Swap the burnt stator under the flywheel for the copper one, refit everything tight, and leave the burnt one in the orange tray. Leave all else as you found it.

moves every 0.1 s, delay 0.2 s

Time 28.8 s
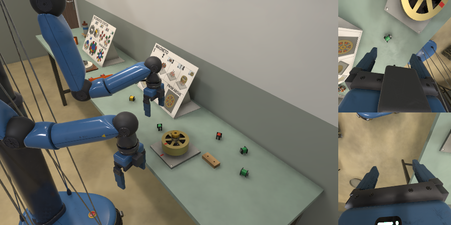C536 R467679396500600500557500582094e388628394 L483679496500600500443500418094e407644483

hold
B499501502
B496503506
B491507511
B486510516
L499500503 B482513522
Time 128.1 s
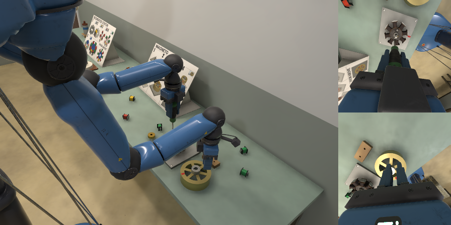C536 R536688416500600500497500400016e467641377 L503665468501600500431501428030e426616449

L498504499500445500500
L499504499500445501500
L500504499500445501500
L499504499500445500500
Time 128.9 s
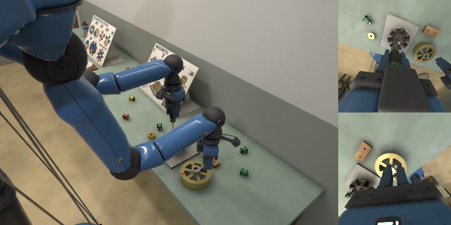C536 R536688416500600500497500400016e467641377 L503665467500600500577500436030e426617448

L500504500500445500500
L500504500500445500500
L500504500500445500500
L500504500500445500500
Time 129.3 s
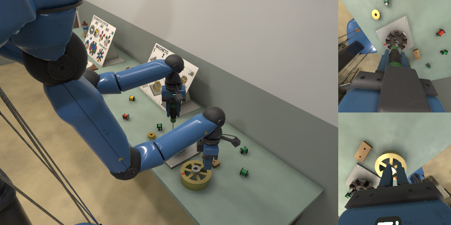C536 R536688416500600500497500400016e467641377 L504665467500600500599500513030e427616448

L500504500500446500500
L500504501500445500500
L500504501499445500500
L500503501500450500500
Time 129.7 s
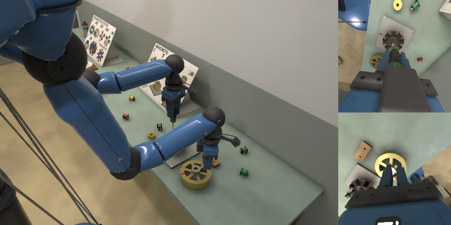C536 R536688416500600500497500400016e467641377 L504665467500600500558500581030e427616448

L500499500500475501500
L500495500500505501500
L499495499500529500500
L499497498500543500500
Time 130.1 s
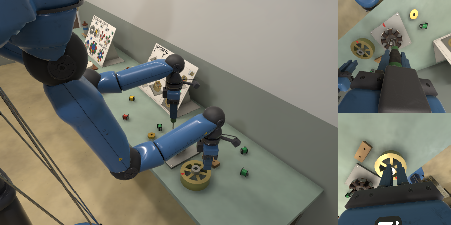C536 R536688416500600500497500400016e467641377 L504665467500600500512500599030e427615449

L498499498500549500500
L499499499500550500500
L499500500500551500500
L500499500500551500500
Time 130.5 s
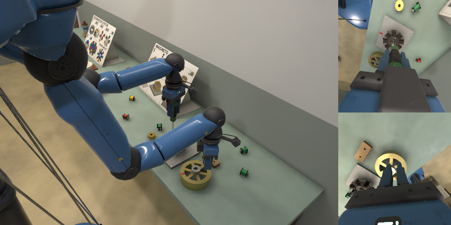C536 R536688416500600500497500400016e467641377 L504664467500600500570500572030e427616448

L499499500500550500500
L499499500500550500500
L498500500500551500500
L498500500500551500500
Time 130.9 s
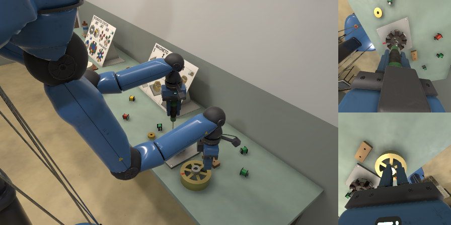C536 R536688416500600500497500400016e467641377 L504664467500600500600500493030e427616448

L499499500500550500500
L499499501500550500500
L499499501500551500500
L500500501500551501500
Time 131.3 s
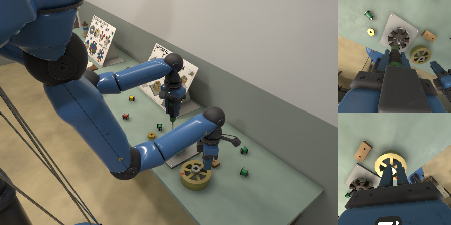C536 R536688416500600500497500400016e467641377 L503664467500600500573500432030e426616448

L500500501500550500500
L500499501500550500500
L499499501500550500500
L500499500500550500500
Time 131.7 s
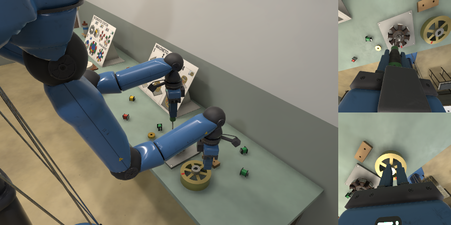C536 R536688416500600500497500400016e467641377 L503664468500600500505500400030e426616449

L500500500500551500500
L501500501500551500500
L501499501500550500500
L500499500500550499500
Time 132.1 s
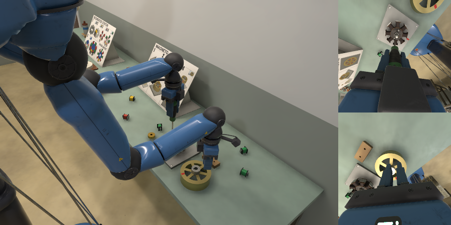C536 R536688416500600500497500400016e467641377 L503664468500600500433500426030e427616449

L500500500500551499500
L501501500500549500500
L501504500500537500500
L500507499500523500500
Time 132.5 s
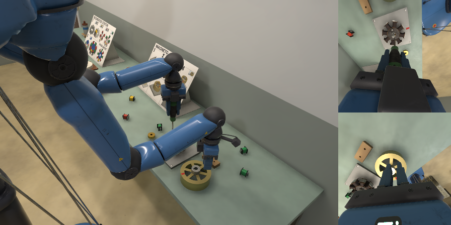C536 R536688416500600500497500400016e467641377 L504664468500600500400500493030e427616449

L500505499500511500500
L499504500
L499504500500500500500
L499504500500500500500
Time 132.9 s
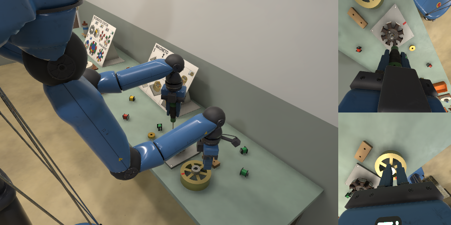C536 R536688416500600500497500400016e467641377 L504665468500600500403500523030e427615449

hold
L499504500500496500500
L499504500500476500500
L498503500500456500500
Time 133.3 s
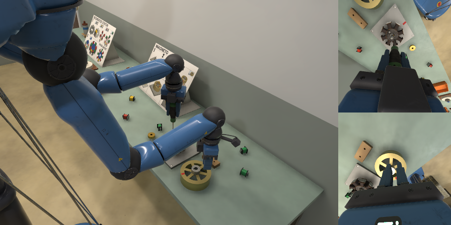C536 R536688416500600500497500400016e467641377 L504665468500600500402500522030e427616449

L498503500500447500500
L498503500500446501500
L498503500500445501500
L498503500500445500500
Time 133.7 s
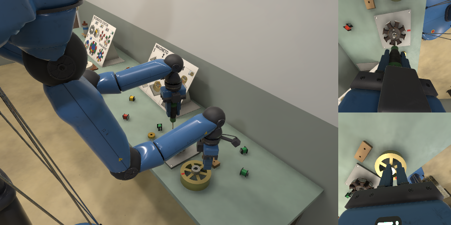C536 R536688416500600500497500400016e467641377 L504665468501600500408501461030e426616449

L498503499500445500500
L499503499500445501500
L499503499499445501500
L499503500499445500500
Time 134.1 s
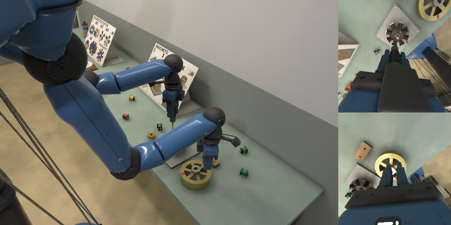C536 R536688416500600500497500400016e467641377 L503665468501600501466501406030e426617449

L499503499500445500500
L499503499500445501500
L500503499500445501500
L500503499500445501500
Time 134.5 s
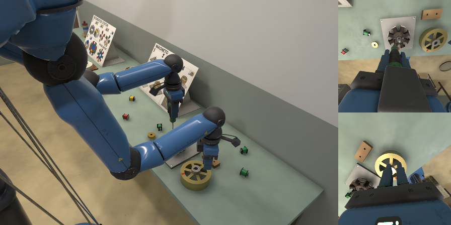C536 R536688416500600500497500400016e467641377 L503665467501600500546500411030e426617449

L500503500500445500500
L500503500499446500500
L500503500499445500500
L500503499500445500500
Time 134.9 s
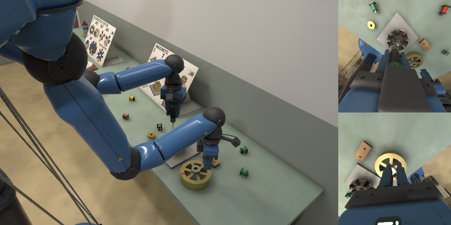C536 R536688416500600500497500400016e467641377 L504665467500600500598500482030e427616449

L500503499500445500500
L500503500500445500500
L500503500500445500500
L500503501499445500500
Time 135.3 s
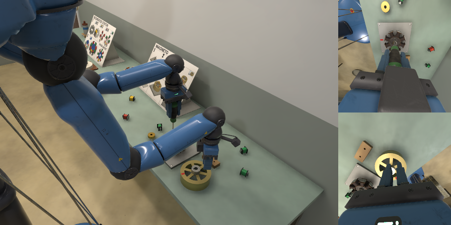C536 R536688416500600500497500400016e467641377 L504665467500600500586500552030e427616448

L500503501499445500500
L500502500500450500500
L500499500500476500500
L500495500500505500500
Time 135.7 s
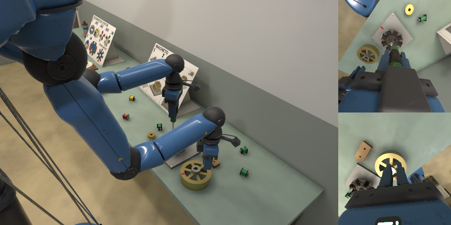C536 R536688416500600500497500400016e467641377 L504665467500600500521500598030e427615449

L500495499500529500500
L499497499500543500500
L498499499500549500500
L499499499500550500500
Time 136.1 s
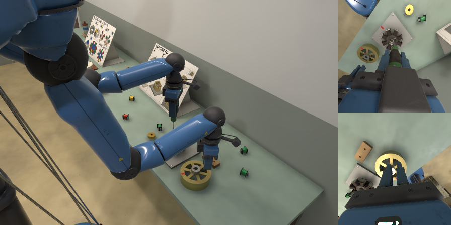C536 R536688416500600500497500400016e467641377 L504664467500600500547500589030e427616449

L499500499500551500500
L499500499500551500500
L499499500500550500500
L499499500500550500500
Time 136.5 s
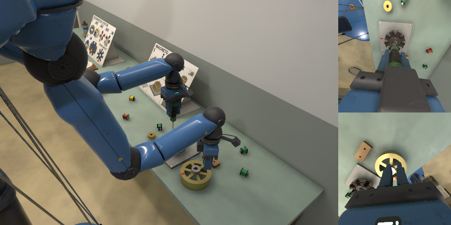C536 R536688416500600500497500400016e467641377 L504664467500600500592500540030e427616448

L499499500500551500500
L498499500500551500500
L499499500500550500500
L499500501500550500500
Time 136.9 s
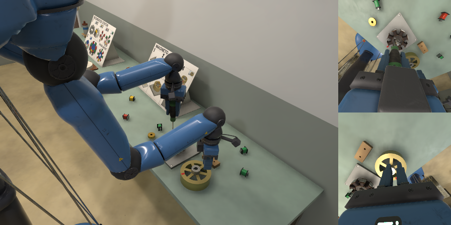C536 R536688416500600500497500400016e467641377 L504664467500600500593500464030e427616448

L499500501500551500500
L499500501500550500500
L500499501501550500500
L500499501501551500500
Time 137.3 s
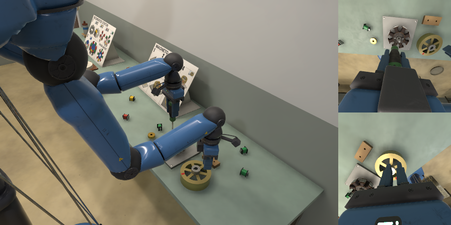C536 R536688416500600500497500400016e467641377 L503664467500600500542500409030e426616449

L500499500500551500500
L500499501500550500500
L500499501500550500500
L500500501500551500500
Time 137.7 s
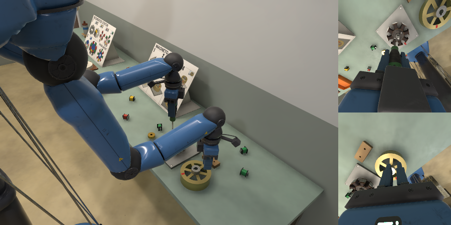C536 R536688416500600500497500400016e467641377 L503664468500600500467500406030e426616449

L500500500500551500500
L501499500500550500500
L501499500500550500500
L500500500500548500500
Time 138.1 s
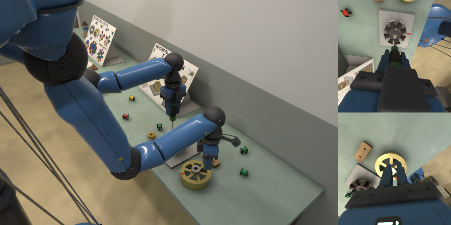C536 R536688416500600500497500400016e467641377 L504664468500600500410500456030e427616449

L500504500500537500500
L500507500500524500500
L500505500500511500500
L499503500500503500500
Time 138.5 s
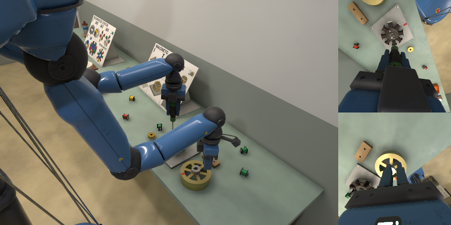C536 R536688416500600500497500400016e467641377 L504665468500600500401500517030e427615449

hold
hold
L499503500500478500500
L498504500500456500500
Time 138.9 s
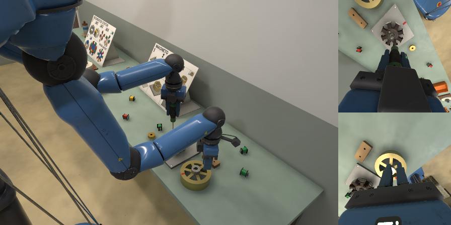C536 R536688416500600500497500400016e467641377 L504665468500600500403500524030e427616449

L498504500500448500500
L498504500500447501500
L499504500500447501500
L498504500500447501500
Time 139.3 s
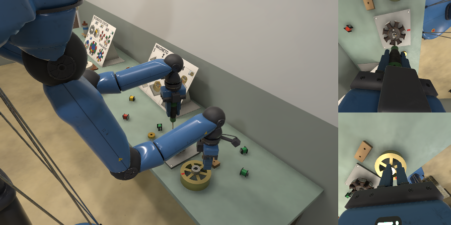C536 R536688416500600500497500400016e467641377 L504665468501600500411501454030e426616449

L498504500500447500500
L498504500500447500500
L499504499500447501500
L499504499500448501500
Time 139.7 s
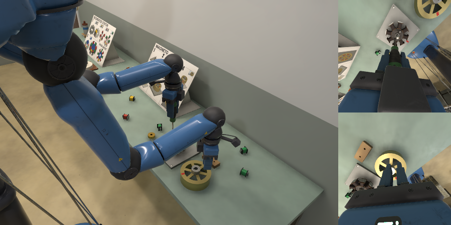C536 R536688416500600500497500400016e467641377 L503665468501600500461500408030e426616449

L499504499500448501500
L499504499500447501500
L499504499500447501500
L499504499500447500500
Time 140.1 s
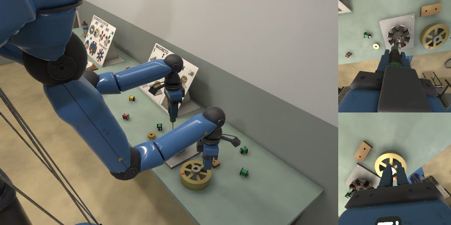C536 R536688416500600500497500400016e467641377 L503665467500600500537500407030e426616449

L500504499499447500500
L500504500499447500500
L500504500500447500500
L501503500500447501500
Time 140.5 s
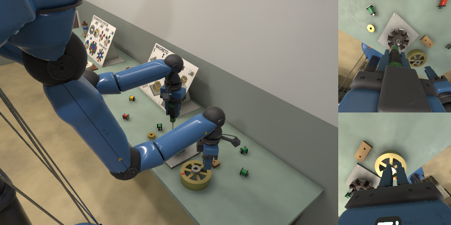C536 R536688416500600500497500400016e467641377 L503665467500600500592500461030e426616448

L501503500500447501500
L500503500500447500500
L499503500500447500500
L499503500500451500500
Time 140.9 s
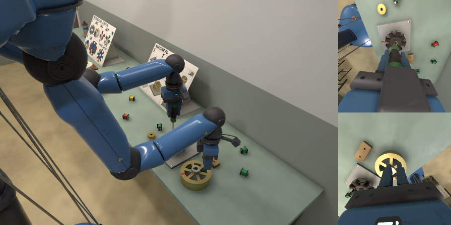C536 R536688416500600500497500400016e467641377 L504665467500600500592500538030e427615448

L499503500500469500500
hold
hold
hold
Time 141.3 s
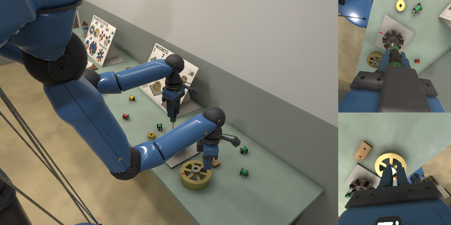C536 R536688416500600500497500400016e467641377 L504665467500600500558500581030e427616448

L500499500500504500500
L499494500500513500500
L499490500500530501500
L499490500500545500500
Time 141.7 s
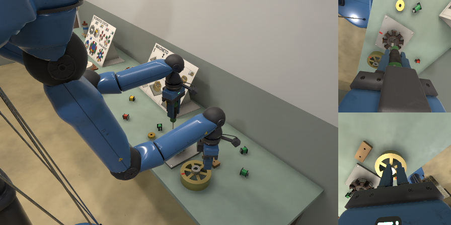C536 R536688416500600500497500400016e467641377 L504664467500600500562500578030e427616448

L499491499500552500500
L499493499500554500500
L500493500500554500500
L501495502500554501500
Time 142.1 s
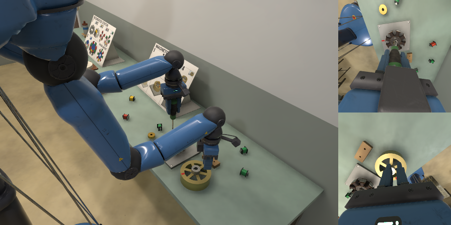C536 R536688416500600500497500400016e467641377 L504661467500600500598500521030e427616448

L502497503500554501500
L504499503500554500500
L506500503500553500500
L507499502500553500500
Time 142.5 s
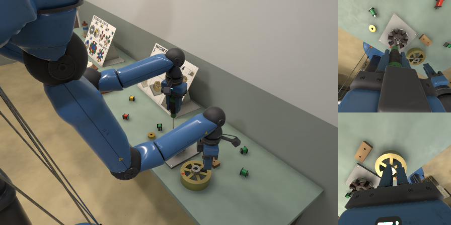C536 R536688416500600500497500400016e467641377 L504659468500600500582500442030e428614449

L508499501500554500500
L510499499500554500500
L510500496500554500500
L508499494500554500500
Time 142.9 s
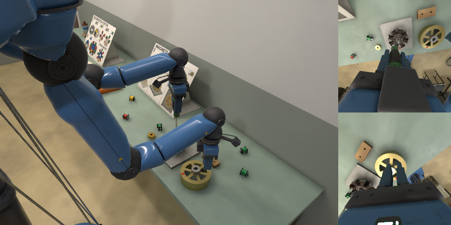C536 R536688416500600500497500400016e467641377 L508659469500600500514500401030e431611450

L506499492500554500500
L505499490500554499500
L502499490500554499500
L499500491500554500500
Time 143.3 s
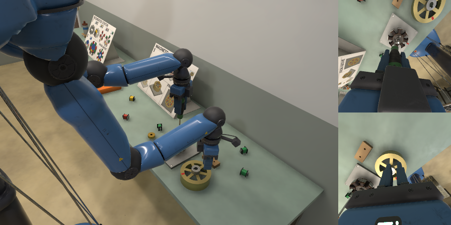C536 R536688416500600500497500400016e467641377 L512659466500600500436500423030e434608449

L498500492500554500500
L497499493500553500500
L496499494500554500500
L496500495500554500500
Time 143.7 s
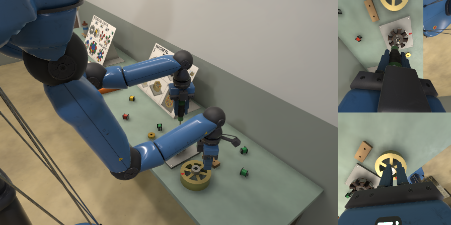C536 R536688416500600500497500400016e467641377 L511659462500600500400500494030e433609447

L497500496500554500500
L497499497500550500500
L498499499500531500500
hold
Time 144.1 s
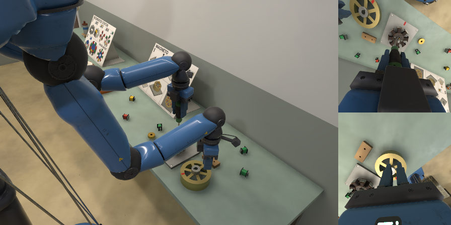C536 R536688416500600500497500400016e467641377 L510659460500600500428500569030e432611446

hold
L500499500500500500500
hold
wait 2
L499506500
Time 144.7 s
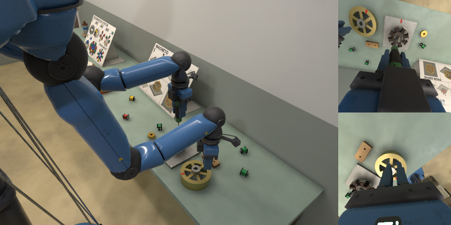C536 R536688416500600500497500400016e467641377 L510659460500600500441500581030e432611446

L500513500500499500500
L500515500
L500512499
L499509499
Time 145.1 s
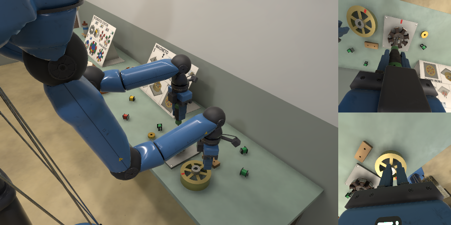C536 R536688416500600500497500400016e467641377 L510663460500600500440500580030e431611446

L500506500
L499504500
hold
hold
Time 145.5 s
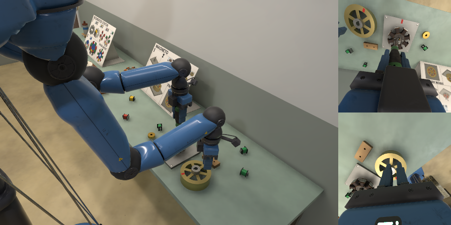C536 R536688416500600500497500400016e467641377 L510666460500600500440500580030e431611445

hold
L499504500500478501500
L499504500500456500500
L498504500500448500500
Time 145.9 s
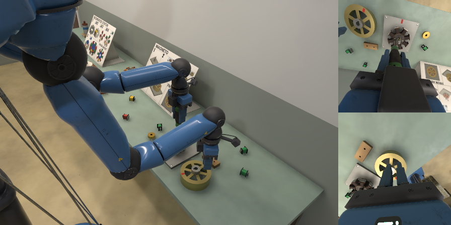C536 R536688416500600500497500400016e467641377 L510666460500600500437500578030e431611445

L498504500500447500500
L499504500499448500500
L499504500499448500500
L499503500499447501500
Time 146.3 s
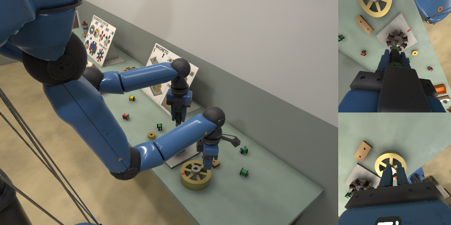C536 R536688416500600500497500400016e467641377 L510666460501600501401501511030e431612445

L499503500500447501500
L499503500500448500500
L498503500500448500500
L499503500500448500500
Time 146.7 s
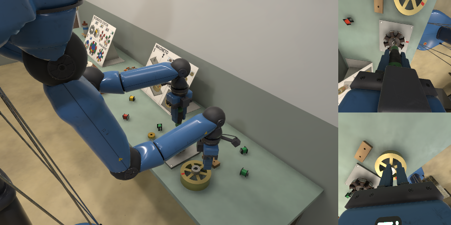C536 R536688416500600500497500400016e467641377 L509666460500600500423500437030e431612445

L499503500500448500500
L499503500500447500500
L499503500500447500500
L500503500500448501500
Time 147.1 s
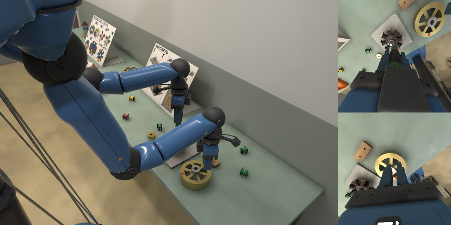C536 R536688416500600500497500400016e467641377 L509666460500600500491500400030e431612445

L500503500500448501500
L499503500500447500500
L499503500500447500500
L500503500500448500500
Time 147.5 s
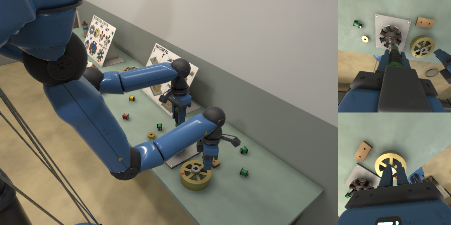C536 R536688416500600500497500400016e467641377 L509666459500600500564500423030e431612445

L500503500500448501500
L500503500500447501500
L500503500500447500500
L499503500500448500500
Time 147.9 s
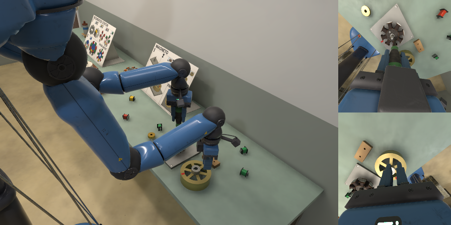C536 R536688416500600500497500400016e467641377 L509666459500600500600500493030e431612445

L499503500500448500500
L499503501500448501500
L500503501500448501500
L499503501500447501500
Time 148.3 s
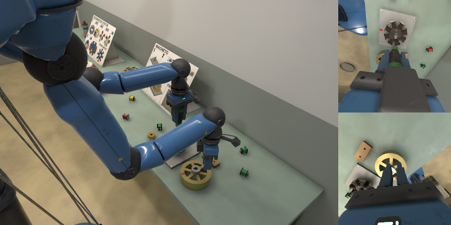C536 R536688416500600500497500400016e467641377 L510666459501600500575499566030e431612445

L499503501500452500500
L499499500500478500500
L499495500500506501500
L499494500500529501500
